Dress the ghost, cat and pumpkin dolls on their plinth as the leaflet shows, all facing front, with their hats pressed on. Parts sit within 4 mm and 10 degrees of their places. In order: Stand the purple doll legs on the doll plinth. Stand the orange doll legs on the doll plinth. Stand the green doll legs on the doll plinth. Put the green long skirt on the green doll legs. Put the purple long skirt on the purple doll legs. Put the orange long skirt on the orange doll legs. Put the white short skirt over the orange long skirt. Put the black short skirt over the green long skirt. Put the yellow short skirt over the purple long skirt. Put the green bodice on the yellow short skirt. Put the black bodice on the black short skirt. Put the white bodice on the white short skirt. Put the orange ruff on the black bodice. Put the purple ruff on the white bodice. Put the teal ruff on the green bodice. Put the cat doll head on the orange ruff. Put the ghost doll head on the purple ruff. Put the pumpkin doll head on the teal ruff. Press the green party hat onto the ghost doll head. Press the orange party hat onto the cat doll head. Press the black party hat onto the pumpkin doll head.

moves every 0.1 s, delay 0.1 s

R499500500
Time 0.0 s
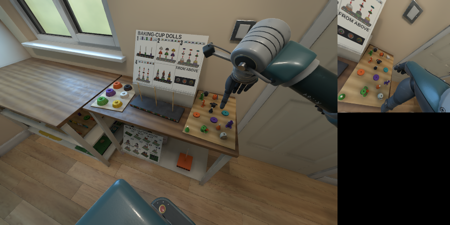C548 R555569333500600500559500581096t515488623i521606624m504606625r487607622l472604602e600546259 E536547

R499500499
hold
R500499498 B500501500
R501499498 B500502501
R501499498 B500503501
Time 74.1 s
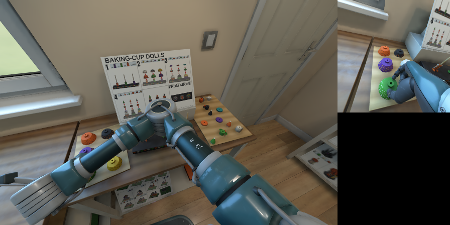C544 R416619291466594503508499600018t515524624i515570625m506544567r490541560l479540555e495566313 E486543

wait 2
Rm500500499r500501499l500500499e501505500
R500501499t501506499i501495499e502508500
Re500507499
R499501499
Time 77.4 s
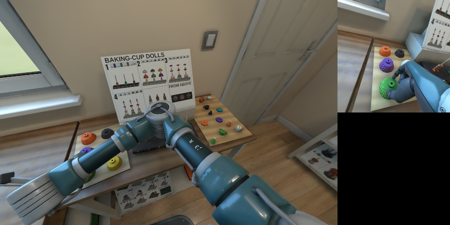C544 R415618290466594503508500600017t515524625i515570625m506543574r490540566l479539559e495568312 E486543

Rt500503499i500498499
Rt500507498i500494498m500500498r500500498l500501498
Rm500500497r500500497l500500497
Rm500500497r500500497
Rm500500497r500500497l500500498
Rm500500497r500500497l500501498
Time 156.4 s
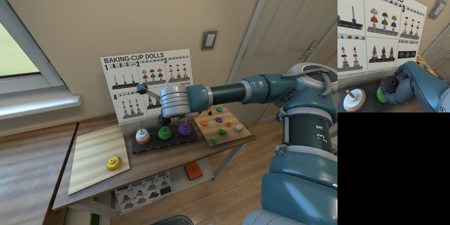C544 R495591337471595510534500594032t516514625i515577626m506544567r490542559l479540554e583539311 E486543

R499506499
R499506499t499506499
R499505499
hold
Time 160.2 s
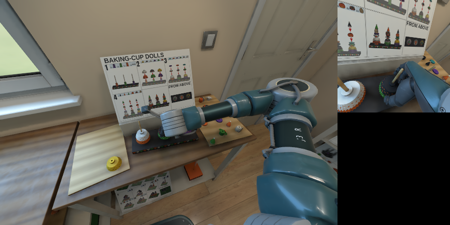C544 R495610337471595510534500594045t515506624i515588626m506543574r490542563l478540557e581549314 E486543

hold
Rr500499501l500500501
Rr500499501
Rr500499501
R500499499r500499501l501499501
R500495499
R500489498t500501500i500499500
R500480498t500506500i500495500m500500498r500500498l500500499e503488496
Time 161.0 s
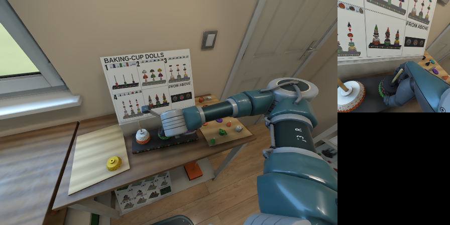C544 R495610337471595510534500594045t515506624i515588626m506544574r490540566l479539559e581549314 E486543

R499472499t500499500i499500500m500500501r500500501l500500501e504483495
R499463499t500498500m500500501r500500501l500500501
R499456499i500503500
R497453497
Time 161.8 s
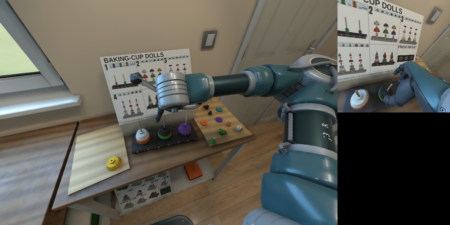C544 R491581334471595511533500595045t515506624i515588626m506544574r490540566l479539560e579534311 E486543

R459498474500496501500t500501500i500499500m500500501r500501500e459488513
R459501473501496502500t500503500i500497500m500500499r500500499e456491512
R460505473501497502500t500498500i500502500m500500501r500500501
R462515474500498501500
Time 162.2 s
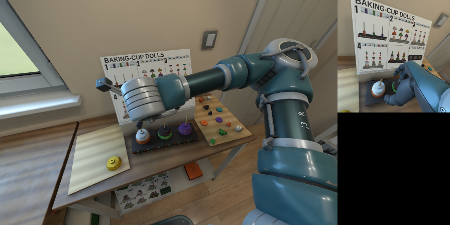C544 R474580323468594510527499596042t515508624i515586626m506544574r490540566l478539559e561528317 E486543

R465525477
R468532480500499500500
R471534482r500500499
R472534482
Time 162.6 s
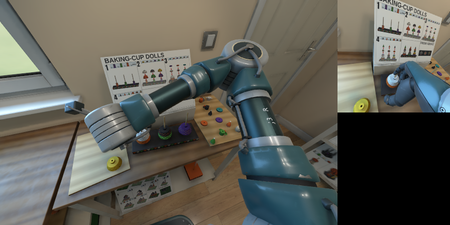C544 R459589313467594509525500597044t515507625i515588626m506544575r490540567l478539559e540530321 E486543

R471533482
R473532482
R476530484
R480527487
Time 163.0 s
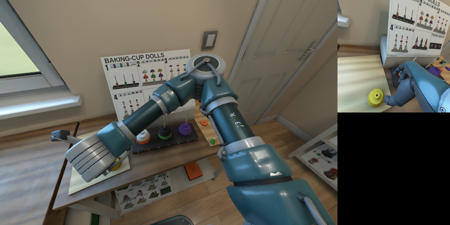C544 R448604306468594509525499597044t515507625i515588626m506544575r490540566l478539559e522538321 E486543

R485526490
R490524493
R494521496e492520500
R498517498m500500499e498522502
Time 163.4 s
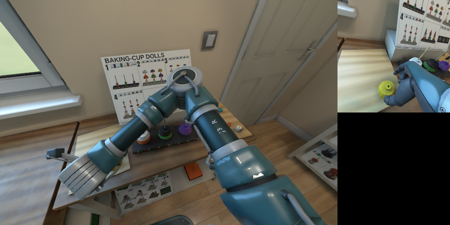C544 R441615302467594509525499597044t515507625i515588626m506544575r490540566l478539559e511545320 E486543

R500513499e502520503
R501509499
R501507499
R500503499
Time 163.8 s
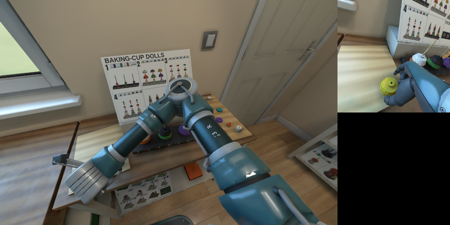C544 R440621301467594509525500597044t515506624i515588626m506544574r490540566l478539559e511553321 E486543

hold
hold
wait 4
R499502499t500501500e502508501
R499505500t500505500i500495500m500500498r500500498l501500499e502512501
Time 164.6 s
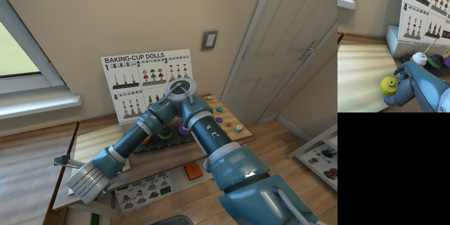C544 R440622301467594509525500597044t515506624i515588626m506544574r490540566l478539559e511553321 E486543

R499506500t500501500i500501500m500500501r500500501l501500500
R500505500t500505500i500496500m500500499r500500499l500500499
R500504499t500498500i500501500m500500501r500500501l500500501
hold
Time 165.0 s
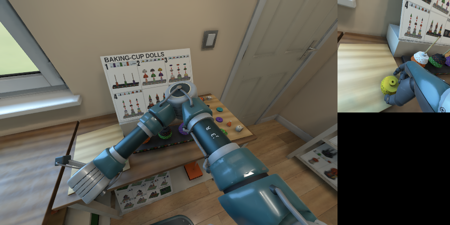C544 R440624302467594509525499597040t515510625i515586626m506544574r490540566l479539559e511556321 E486543

hold
Rt500502500i500499500
Rt500504500i500497500
hold
Rt500504500i500497500
Rt500503500i500496500
Rt500503500i500496500
Rt500503500i500496500
Rt500501500i500499500
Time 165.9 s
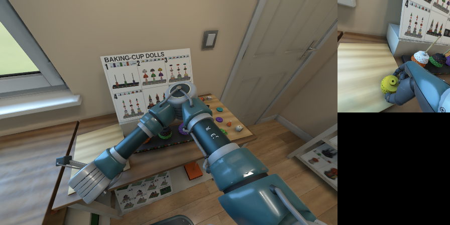C544 R440624302467594509525500597034t515513625i515580626m506544574r490540566l479539559e511556321 E486543

Rt500505499i500495499m500500498r500500498l500500499
Rm500500497r500500497l500500497
Rt500506499i500493499m500500497r500500497
Rm500500497r500500497l501500497
Rm500500497r500500497
Ri501494500m500500497l500501498
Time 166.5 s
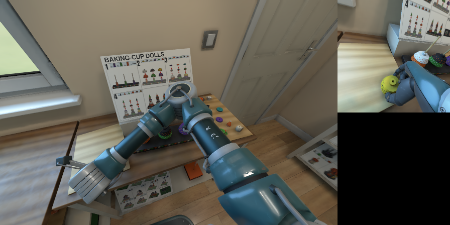C544 R440624302467594509525500597032t515514624i515579625m506544570r490540562l479539556e511556321 E486543

hold
Rm500500498r500501499l500501499
hold
hold
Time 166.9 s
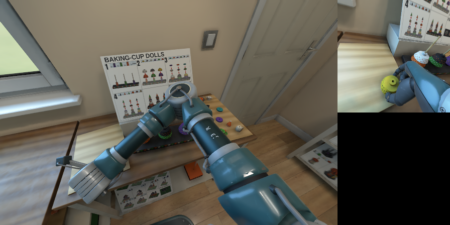C544 R440624302467594509525500597032t515514624i515579626m506544567r490541560l479540554e511556321 E486543

R500496499r499501499
R500489500
R500480499
R500471498
R501463498
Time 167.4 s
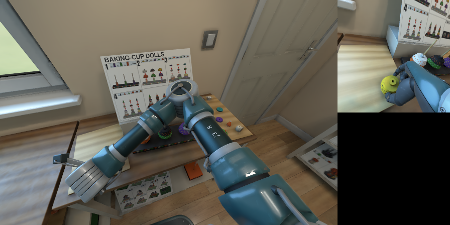C544 R440619302467594509525499597032t515514624i515579626m506544566r490541559l479541554e512554321 E486543

R504458500e510469500
R511459504e518461499
R518461507500499500500e527465501
R522462509
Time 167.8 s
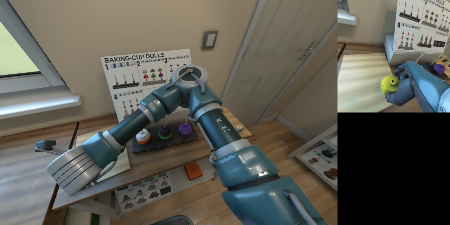C544 R443603302467594509525499597032t515514624i515579626m506544566r490541559l479541554e516541321 E486543

R523463511e536470498
R524465512e539466494
R526466512e542474494
R530474514500499500500e546488497
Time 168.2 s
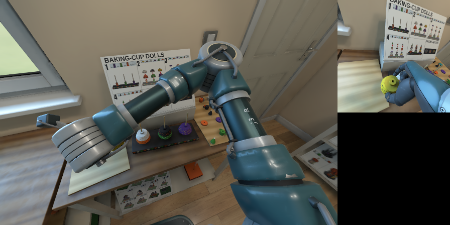C544 R452587307467594509524500597032t515514624i515579626m506544566r490541559l479541554e531528320 E486543

R534484518
R537493521
R537498522
R537500522
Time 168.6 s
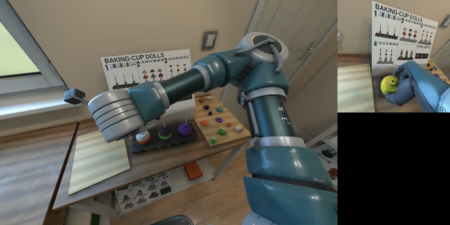C544 R467580315466594508523500597032t515514624i515579626m506544566r490541559l479541554e552526319 E486543

R537500521
R538499521
R538498521501499499500
R538500521
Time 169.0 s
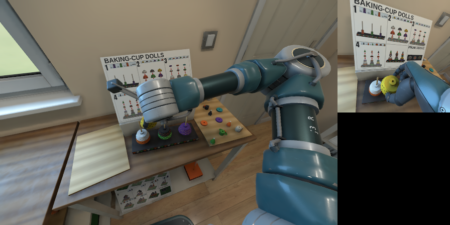C544 R483580325467594508523500597032t515514624i515579626m506544566r490541559l479541554e574532314 E486543

R538501520500500500500
R538502520
R538502520
R537502518
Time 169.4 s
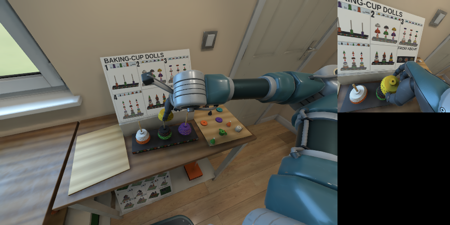C544 R499580334467594508522500597032t515514624i515579626m506544566r490541559l479541554e593539304 E486543

R535501516
R532501513
R528503510
R521508506
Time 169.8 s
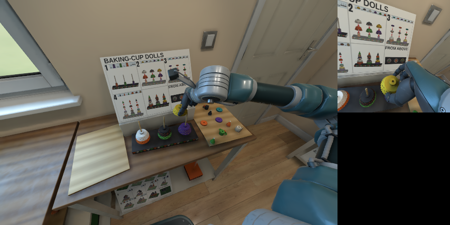C544 R515581342467594508523500597032t515514624i515579626m506544566r490541559l479541554e605546292 E486543

R514513503501499500500
R507515500
R502513499
R499509498
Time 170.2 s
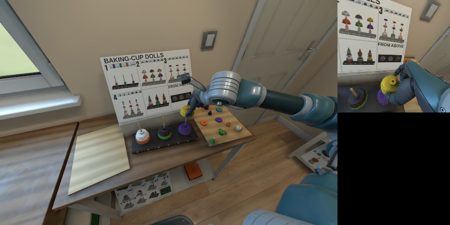C544 R522586344467594508522499598032t515514624i515579626m506544566r490541559l479541554e610550286 E486543

R499506499t501506500
R499503499
hold
hold
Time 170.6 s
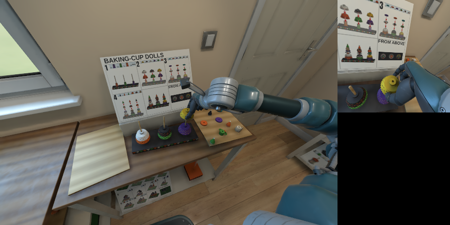C544 R522589344467594508522499598032t515514624i515579626m506544566r490541559l479541554e610551286 E486543

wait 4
R500499498
R500500497
R500501497
R500503498
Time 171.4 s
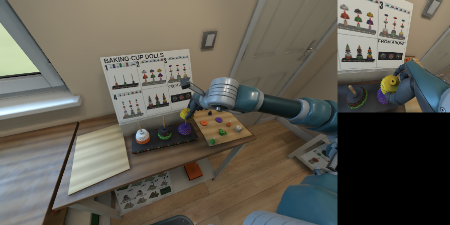C544 R522589344467594508522499598032t515514624i515579626m506544566r490541559l479541554e610551286 E486543

R499505498
R499506498
R499506498
R500505498
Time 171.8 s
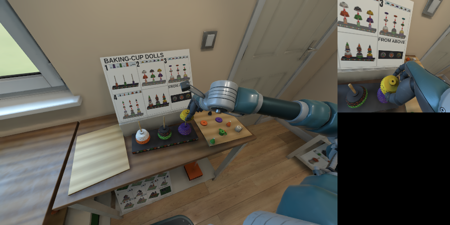C544 R522591343467594508522499598032t516514624i515579626m506544566r490541559l479541554e611552286 E486543

R500505499
R500505499
R500505499
R499504499
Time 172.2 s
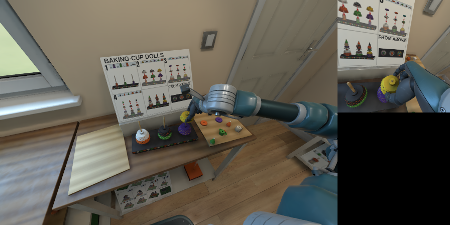C544 R522594343467594508522499598032t516514624i515579626m506544566r490541559l479541554e611553285 E486543

R499503499
hold
hold
hold
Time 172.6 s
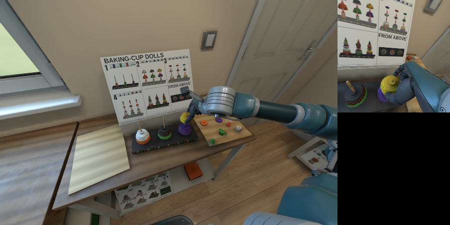C544 R522595343467594508522499598032t516514624i515579626m506544566r490541559l479541554e611553285 E486543

hold
R499501499
R499504499
R499509499
R498513499
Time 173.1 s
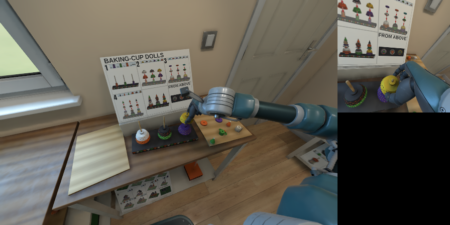C544 R522596343467594508522499598032t516514624i515579626m506544566r490541559l479541554e611553285 E486543

R498515499t499506499
R498516499
R499514499
R499513498
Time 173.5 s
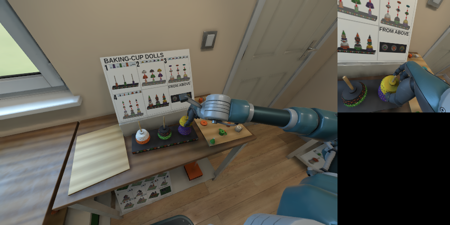C544 R522602343467594508522499598032t515514624i515579626m506544566r490541559l479541554e610555286 E486543

R500512498
R499511498
R499509499
R499507499
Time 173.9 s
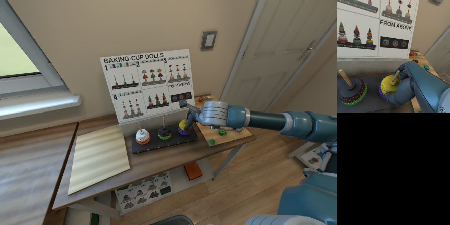C544 R522608343467594508522499598032t515515624i515579626m506544566r490541559l479541554e610556286 E486543

R500506499
R500505499
R500503499
R499502499
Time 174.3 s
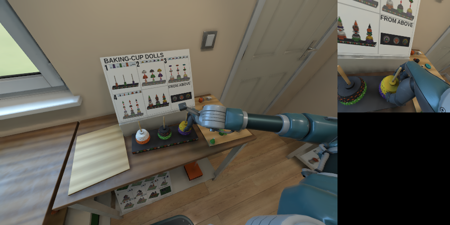C544 R522611343467594508522499598032t515515624i515579626m506544566r490541559l479541554e610557286 E486543

hold
Rt500504500i500496500
Rt500501500i500498500
Rt500499500i500501500
Rt500499500i500501500
Rt500498500i500502500
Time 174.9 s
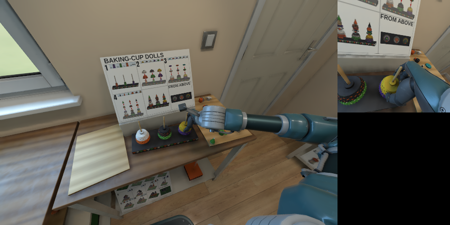C544 R522611343467594508522499598034t514513624i515580626m506544566r490541559l479541554e610558286 E486543

Rt500497500i500503500
Rt500495500i500505500m500500501r500500501l500500501
Rt500494500i500505500m500500504r500500502l500499502
Rm500500506r500500503l500499504
Rt501498500m500500505r500501503l501499504
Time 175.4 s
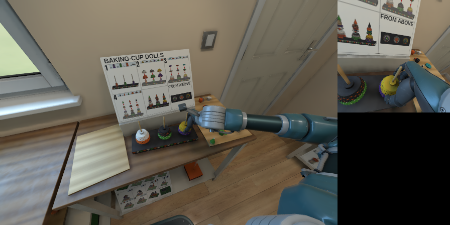C544 R522611343467594508522499598043t514507624i515586626m506543569r490541561l478540555e610558286 E486543

Rm500500503r500500502
Rm500500502r500500502
Rl500500501
Rr500500501
Rr500499501
hold
Rr500499501
Rt500501500
R499495499e500496498
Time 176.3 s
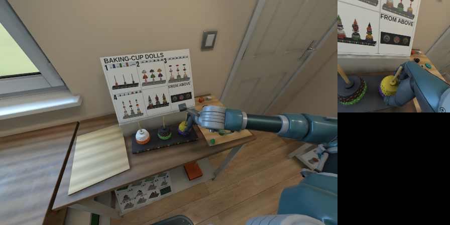C544 R522611343467594508522499598044t515506624i515587626m506543574r490540565l478539559e610558286 E486543

R499490499t500502500i500499499e501494498
R499481498t500504500i500498500
R499474497t500506500i500495500m500500497r500500498l500500498
R500464497t500503500i500496500m500500501r500500501l501500500
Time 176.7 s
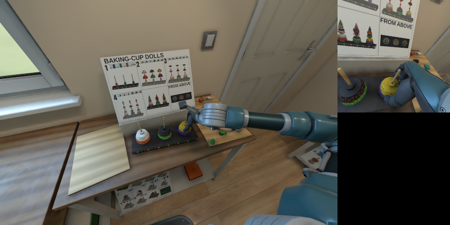C544 R522607343466594508522499598041t515508624i515586625m506543574r490540566l478539559e610556286 E486543

R502458498t500503500i500496500m500500501r500501500
R508457499499501499500t500501500r500500501l500500501
R516463500499502499500t500504500i500495500
R529478499499503499500
